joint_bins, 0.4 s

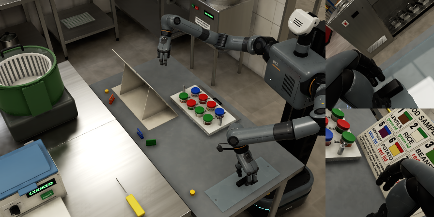R joints 21 65 19 83 87 -100 -44, 523 -529 139, 0 0 -100, 70 71 0, 57, tips 17 9 124, 27 83 124, 6 83 125, -13 40 66. L joints 95 67 -103 88 -99 96 -45, 549 313 38, 0 0 -100, 14 -99 0, 32, tips 17 -23 123, 26 -72 125, 6 -72 124, -13 -40 66. Torso joints 581. Base. Camera 1240 1019 1349, -29 -67 -68, -90 43 -3

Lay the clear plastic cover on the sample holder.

128 128 128 128 128 128 128 153 128 128 128 128 128 128 128 128 128 128 128 128 124 125 127 127 127 125 130 96 129 126 128 128 128 128 128 128 128 128 128 127 128 128 128 128
